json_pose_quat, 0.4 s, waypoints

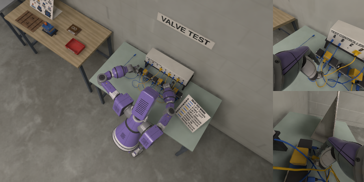R 582 45 109, 30 23 -92, -5 -96 -26, 1, tips 20 35 124, 21 58 125, 7 45 63, -10 44 55. L 421 423 243, 30 -54 -79, -38 -82 42, 15, tips 15 -26 124, 15 -68 126, 6 -44 74, -10 -40 66. Base. Camera -331 -359 2198, 28 30 -91, 77 -64 2
{"right": {"position": [0.582, 0.045, 0.109], "rotation": [0.125, -0.980, 0.044, -0.149], "gripper": 0.001, "thumb": [0.020, 0.035, 0.124], "index": [0.021, 0.058, 0.125], "middle": [0.007, 0.045, 0.063], "ring": [-0.010, 0.044, 0.055]}, "left": {"position": [0.421, 0.423, 0.243], "rotation": [0.257, 0.933, -0.148, 0.202], "gripper": 0.015, "thumb": [0.015, -0.026, 0.124], "index": [0.015, -0.068, 0.126], "middle": [0.006, -0.044, 0.074], "ring": [-0.010, -0.040, 0.066]}, "base": [0.000, 0.000, 0.000]}

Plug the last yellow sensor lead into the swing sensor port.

{"right": {"position": [0.589, 0.047, 0.109], "rotation": [0.129, -0.980, 0.045, -0.147], "gripper": 0.000, "thumb": [0.020, 0.055, 0.116], "index": [0.020, 0.038, 0.116], "middle": [0.007, 0.044, 0.063]}, "left": {"position": [0.421, 0.423, 0.244], "rotation": [0.257, 0.933, -0.149, 0.203], "thumb": [0.015, -0.026, 0.125], "index": [0.014, -0.067, 0.125], "middle": [0.006, -0.044, 0.073]}}
